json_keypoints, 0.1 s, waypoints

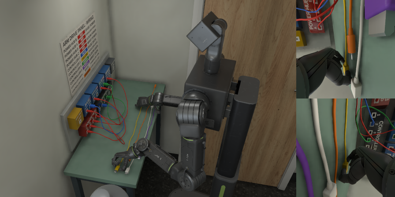R 505 -303 852, 35 -64 -68, 88 48 0, 11, tips 14 23 90, 14 56 92, 5 37 63, -8 34 56, -18 33 50. L 416 235 852, 18 71 -68, -97 24 0, 14, tips 14 -21 90, 14 -58 91, 5 -37 62, -8 -34 55, -18 -33 50. Base. Camera -73 1001 1975, 30 -74 -60, -93 -38 0
{"right": {"points": [463.4, -225.8, 933.9, 491.8, -310.4, 852.2, 519.0, -295.5, 852.2], "thumb": [13.9, 22.6, 90.4], "index": [14.4, 55.9, 91.6], "middle": [5.3, 36.6, 62.6], "ring": [-8.2, 33.8, 55.7], "little": [-18.3, 33.1, 49.6]}, "left": {"points": [394.7, 150.2, 934.0, 399.7, 239.2, 851.9, 432.3, 231.1, 852.0], "thumb": [13.7, -21.1, 90.3], "index": [14.3, -58.1, 91.2], "middle": [5.4, -36.7, 62.4], "ring": [-8.1, -34.2, 55.3], "little": [-18.3, -32.6, 50.2]}, "base": [0.0, 0.0, 0.000]}

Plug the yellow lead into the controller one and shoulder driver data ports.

{"right": {"points": [462.1, -224.2, 933.6, 493.1, -307.1, 851.5, 514.9, -295.1, 851.4], "thumb": [15.0, 26.7, 90.4], "index": [15.3, 51.1, 91.6], "middle": [5.2, 37.0, 61.7], "ring": [-8.2, 33.7, 56.0], "little": [-18.1, 33.1, 49.0]}, "left": {"points": [395.2, 148.6, 933.7, 403.9, 236.8, 851.7, 429.7, 230.2, 851.6], "thumb": [14.5, -24.1, 90.4], "index": [15.4, -51.4, 91.3], "middle": [5.4, -36.7, 62.5], "little": [-18.3, -33.9, 48.7]}, "base": [0.4, 0.9, -0.001]}
